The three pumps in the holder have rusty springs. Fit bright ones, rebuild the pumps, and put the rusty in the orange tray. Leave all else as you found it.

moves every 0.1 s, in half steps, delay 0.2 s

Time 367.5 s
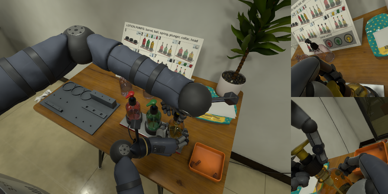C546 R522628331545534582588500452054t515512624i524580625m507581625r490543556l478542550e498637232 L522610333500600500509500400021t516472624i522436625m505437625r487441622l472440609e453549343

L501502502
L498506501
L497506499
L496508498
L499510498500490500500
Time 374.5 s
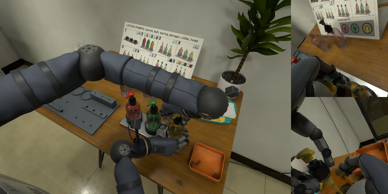C546 R522628331546534582588500452053t515512624i524580625m506581625r490543556l478542550e498638232 L522614333500600500545500411025t515476625i521435626m504437625r488438622l472436609e459559338

Rt502536491 Lt502477493
L498500501500520500500
L498500501500560500500t503479493
L498500501500594500500e444468549
L498500501500606500500t502477492i500515495
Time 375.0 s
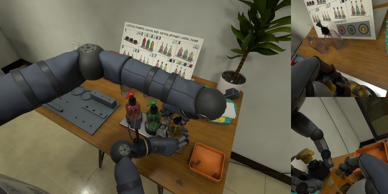C546 R522628331545534582588500452053t515512624i524580625m506581625r490543556l478542550e498638232 L522614333500600500535500406022t515472624i521435626m504436625r488441622l472439609e459559339

L498500501499606498500t501475491i500516494m501507497
L500500500499606498500t501472490i499518494m501508497e420486550
Re500500500 L500500500499608498500t502471489i499519494
L497502499500608500500t502471489e414490540
L497500499499602498500i499519493
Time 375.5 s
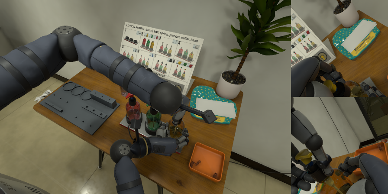C546 R522628331546534582588500452053t514512624i524580625m506581625r490543556l478542550e498637232 L522614333499600500443500418021t516472624i521435626m504436625r488441622l472439609e441553352

L501500502497592499500e446492519
L501502502497586499500e462486512
L500500500499580498500
L498500501499574498500
L499500503497572499500
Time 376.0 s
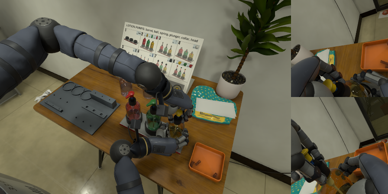C546 R522628331546534582588500452053t515512624i524580625m506581625r490543556l478542550e498637232 L522614332499600500400500492021t516471624i522435626m504436625r488441622l472439609e425550359

L501500502498572501500e507538500
L501500502500574500500e520536495
L500500500500578500500
L500500500500590500500
L501502502500602500500e576528467
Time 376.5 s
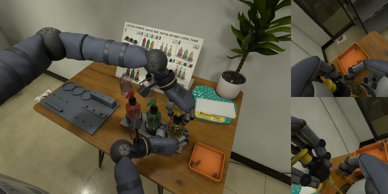C546 R522628331545534582588500452053t515512624i524580625m506581625r490543556l478542550e498638232 L522614333500600500417500555021t516471624i522435626m504436625r488441622l472439609e425557359

L500502500500608500500
L500502500502608499500
L500502500500608500500
L500500500501600502500t501478493i499514496m500507497e603486419
L500500500503566501500t500493498i500505499m500502499
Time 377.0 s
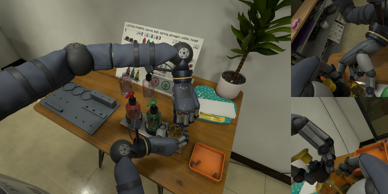C546 R522628331546534582588500452053t514512624i524580625m506581625r490543556l478542550e498638232 L522615333501600499495501600021t516471624i522435626m504436625r488441622l472439609e445564349

L500500500503528501500t500501500i500499500m500499500r500499500l500499500
L498502501503502501500t500502500i500498500m500498500r500497500l500497500
L499500503503484501500t500503500i500497500m500497500r500496500l500496500
L499500503503448501500t500503500i500496500m500496500r500495500l500495500
L499502503500414500500t500511500i500490500m500489500r500488500l500486500e411506569
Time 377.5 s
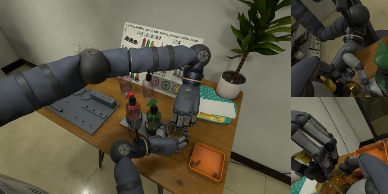C546 R522628331546534582588500452053t515512624i524580625m506581625r490543556l478542550e498637232 L522615332500600499532501595026t516474624i522432626m504434625r488439622l472437609e459562338

L497500502500398500500t500512500i499489499m500487500r500482500l501484500
L498498501500394500500r500487500l501487500
L499498498499394498500r500492500l500493499e401488552
L500498500499396498500t500501500i500499500
L500498500499406498500l500499500e434452527
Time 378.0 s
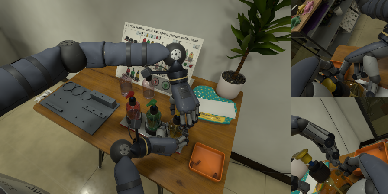C546 R522628331545534582588500452053t514512624i524580625m506581625r490543556l478542550e499637232 L522615333499600501454499589051t515487624i521420625m504420625r488421622l473419610e439564353

L499498498499418498500
L499498498501426497500e475432506
L499500498501430497500
L500498500499434498500e500454496
L501500497498434501500e502498499
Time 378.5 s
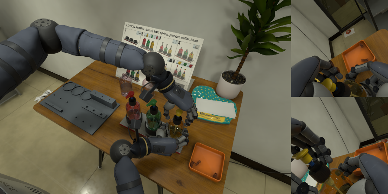C546 R522628331545534582588500452053t514512624i524580625m506581625r490543556l478542550e498637232 L522615333500600500405500530053t515487624i521420625m504419625r488419622l473417609e424551359

L501500497500424500500e510544501
L501500502500412500500e522562498
L502500503500404500500
L501500502501398502500
L502500499501396502500e579504467
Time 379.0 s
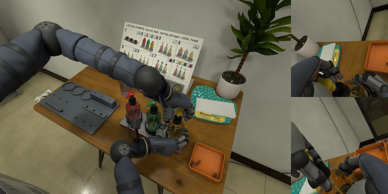C546 R522628331545534582588500452053t514512624i524580625m506581625r490543556l478542550e498637232 L522615333500600499408500461053t515487624i521420625m504419625r488419622l473417609e426553359

Re498504501 L502500499501394502500
Re499506503 L500500500501394502500e585496452
L497500499501394502500
L498498501501394502500e578512444
L499502498499396503500t500498500i500502500m500502500r500502500l500501500
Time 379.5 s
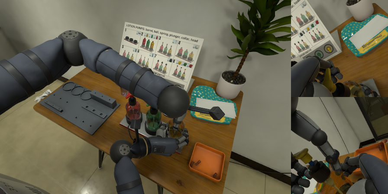C546 R522628331545534582588500452053t514512624i524580625m506581625r490543556l478542550e498637232 L522615333501600499479500402053t515487624i521420625m504419625r488419622l473417609e445555350

L498500497499420503500t500490500i500510500m500510500r500510500l500509500
L498500497499454503500t500488500i500512500m500512500r500512500l500511500
Lt500489500i500512500m500512500r500513499l500510500
L498500501t500490500i500512500m500512500r500512499l500511500
Lt499491500i500505500m500506500r500506500l500505500
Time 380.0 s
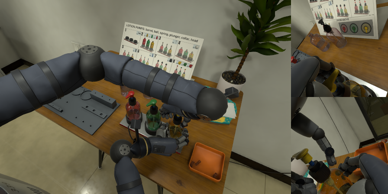C546 R522628331545534582588500452053t514512624i524580625m506581625r490543556l478542550e498638232 L522615332500600500546500411033t515477624i521430625m504430626r488429622l473427609e459560338

L500500500500502500500t499500500i500502500r500505500l500506500
Lt501488496i499507497m500502498r500503500l500505500
Lt502479493i499512496m500505497
L500500500500502500500t502478493
L500500500500532500500t502479493i500514496m500507498r500502500l500502500
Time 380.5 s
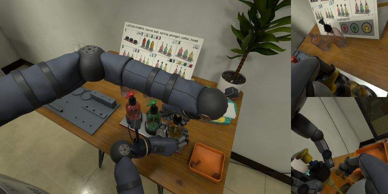C546 R522628331545534582588500452053t514512624i524580625m506581625r490543556l478542550e498638232 L522615333500600500545500411023t515473624i521435625m504436625r488440621l472437610e459560338

L498500501500576500500e457472541
L498500501500604500500
L498500501500612500500t502477492i499515495
L498500501500612500500t502474491i499517495m501508497e416478555
Re499496498 L498500501497612499500t502471489i498518493m501509496
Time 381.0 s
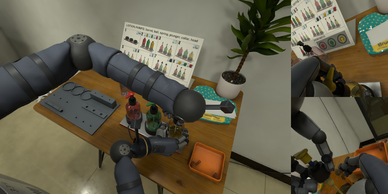C546 R522628331546534582588500452053t514512624i524580625m506581625r490543556l478542550e498638232 L522615333500600500490500401021t516472624i522435626m503437625r488442621l472440610e452556345

L498500501497612499500i498519494
L500502500499610498500
L500502500499600498500e433498525
L498500501499588498500e455484514
L498502501497580499500
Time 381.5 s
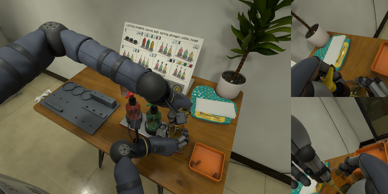C546 R522628331546534582588500452053t514512624i524580625m506581625r490543556l478542550e498637232 L522615332499600500410500457021t516471624i520435626m504437625r488442621l472440610e430552357

L499500503497574499500
L501500502497570499500
L501502502500570500500
L501502502500572500500e517536497
L501500502500578500500
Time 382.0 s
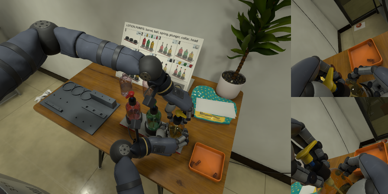C546 R522628331546534582588500452053t514512624i524580625m506581625r490543556l478542550e498638232 L522615332500600500403500526021t516471624i520435626m504437625r488442621l472440610e423552359

L501500502498584501500
L501502502498594501500e567536472
L500502500500604500500
L500502500500612500500
L500502500501614502500e614494429
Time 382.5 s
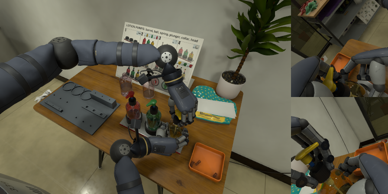C546 R522628332546534582588500452053t514512624i524580625m506581625r490543556l478542550e498638232 L522615333500600500449500586021t516471624i520435626m504437625r488442621l472440610e432563356

L500502500501612502500
L500500500501606502500
L499500498501572502500t499472490i500520493
Rt502536491i498482497m501481495 Lt494473489i501522492m501507497
Lt490473489m501505498
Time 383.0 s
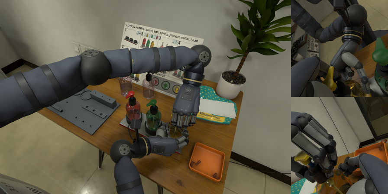C546 R522628331546534582587500451053t515512624i524580625m506581625r490543556l478542550e498638232 L523615332501600498543501590019t523470624i520434626m503439625r488442621l472440610e460563337

hold
Lt489474489m501506498
hold
Lt494479493i498517494m501505498
L498502501500504500500t496492498i499507498m501502499
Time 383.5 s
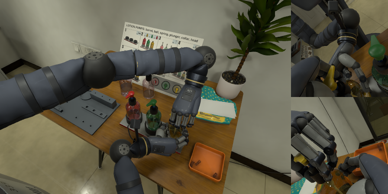C546 R522628331546534582587500451053t514512624i524580625m507580625r490543556l478542550e498638232 L522615332500600499547501588019t523470624i523434626m503438625r488442621l472440610e463562334

L498502501500506500500t500501500i500499500m500499500r500499500l500499500
L500502500501500502500t500502500i500498500m500498500r500498500l500498500
L498500501501488502500t499503500i500497500m500496500r500496500l500496500
L498502501502454499500t499504500i500497500m500495500r500495500l500495500e455502549
L499500503502418499500t495511500i500491499m500487500r500485500l499485500
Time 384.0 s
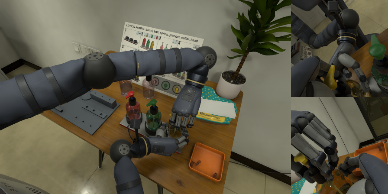C546 R522628331546534582587500451053t514512624i524580625m507580625r490543556l478542550e498638232 L522615332499600500547501588023t524472624i523432626m503437625r488441621l472439610e464562333

L497498502500398500500t494513500i499488499m501484500r500486500l499482500
L498498501499392498500t494510500i499491499m501488500r500486500l500486499e392506577
L499498498499392498500t496505500i499496500r500491500l501493499
L501496497499394498500t497502500
L501498497498400497500e417472537
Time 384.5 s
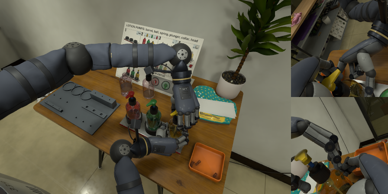C546 R522628331545534582588500452053t514512624i524580625m507581625r490543556l478542550e498638232 L522615333499600501470498595051t518486624i522420625m504420625r488423622l472419609e444564350

L502498499498408497500e439444526
L500498500499416498500
Rt504536491i498483498m499482496 L499498498499426498500
L499498498499434498500
L499498498499436498500e498458497
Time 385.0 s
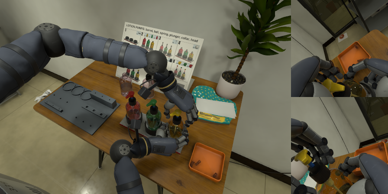C546 R522628331545534582588500452053t514512624i524580625m507581625r490543556l478542550e498637232 L522615333499600500409499541053t515487624i522419625m504419625r488419622l472418609e425554359

L501500497500434500500e502496499
L502500499500430500500e504536502
L501500502500424500500e516556499
L501498502500412500500
L501498502500400500500
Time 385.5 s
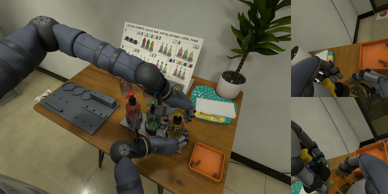C546 R522628331545534582588500452053t515512624i524580625m507581625r490543556l478542550e498638232 L522615332500600500402500480053t515487624i522419625m504419625r488419622l472418609e425549359

L502500499501394502500
L502500499501400502500t500494501i499505500m500504501r500505500l500506500
L499500498501430502500t500487501i499512500m500511501r500512500l500513500e559504470
L497500499501464502500i500512500m500512500r500512500l500513500
Lt500488500i500513500m500513500r500512500l500512500
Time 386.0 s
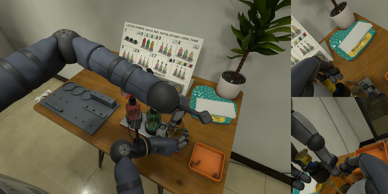C546 R522628331545534582588500452053t515512624i524580625m507581625r490543556l478542550e498638232 L522615333501600500452500412048t515484624i521422626m504421625r488422622l472421609e439556353

L500502500501500502500t500495500i500506500m500506500r500506500l500504500
Lt500491498i500505499m500502499r500505500l500504500
Lt501480493i500510496m500503497r500503500
Lt503470488i499515494m500506497
Li499516495
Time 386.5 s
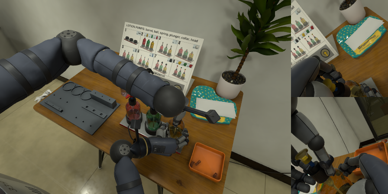C546 R522628331545534582588500452053t515512624i524580625m507581625r490543556l478542550e498637232 L522615333500600500459500409024t515473625i521434626m504434625r488436622l472435609e443556351

L498498501500510500500t503473489i499519494m501508497r500502500l500501500
L498500501498550501500t502482494i499515496m501506498
L499500503497588499500e428494536
L498500501499606498500t499481494
Re499502498 L499500498499604498500t495477492i500518495e430494527
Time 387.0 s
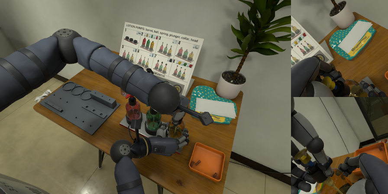C546 R522628331546534582587500452053t516512624i523580625m507581625r490543556l478542550e498637232 L522615332499600500439499421021t519470624i521432625m504435624r488439622l472437609e440555353

L501500497499574498500t491475490i501520493m500503499
R500500500500500500500 L502500499500462500500t489474490i501522493
Lt487475489
hold
Rt500535491i499481497
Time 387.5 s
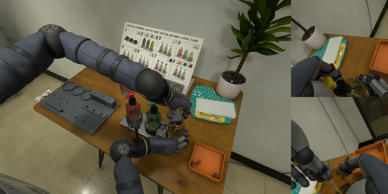C546 R522628331547534581587500450053t517513624i523581625m507581625r490543556l478542550e498637232 L522615333499600500416499447019t521469624i521431626m503437624r488439622l472437609e429554358

R498500501500498500500
Rt499518497i499491499m500490498 L499500503500496500500t496487496i499511497m501502499
Rt501500500i499500500m500499500 L500500500500490500500t501500500i499500500m500501500
Rt501499500i499502500m500501500 L500500500500486500500t500501500i500498500m500499500r500498500l500498500
Rt501498500i500503500m500503500 L500500500500488500500t500502500i501497500m500497500r500497500l500497500
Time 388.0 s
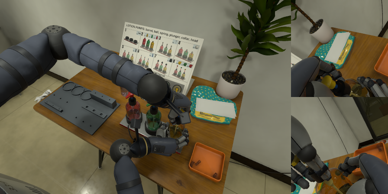C546 R522628331547534582587500450054t516512624i524581625m507581625r490543556l478542550e498637232 L522615333499600500420499441021t519470624i521431626m503437624r488439622l472437609e431555357

Rt500498500i500504500m500504500 L500502500500492500500t499503500i501497500m500496500r500495500l500495500
Rt500492500i500507500m500508500r500499502l500499501 Lt498509500i500494499m500491500r500488500l500488500
Rt499492500i500508500m500508500r500498506l501498505 L500500500t497514501i500490500m500486501r500483500l499484500
Rt499495500i500504500m499504500r500499504l500499504 Lt497512501i499493500l500487500
Rt499499500r500497504l501498504 Lt497507500m501493501l501493500
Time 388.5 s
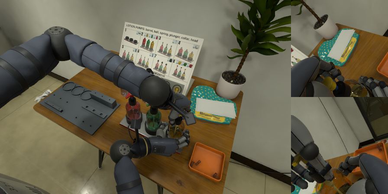C546 R522628331546534582587500451068t517505624i523588626m507588625r490542557l478541551e498637232 L522615333499600500424499435035t519477624i522425625m503429624r488430622l472427609e433555356

Rt499501500r500499505l500499504
Rl501499504
R498500497r500501503l500501503 L500494500
R494498490r500500502l500500502 L500486500
R488496477r500500501l500500501 L500470500
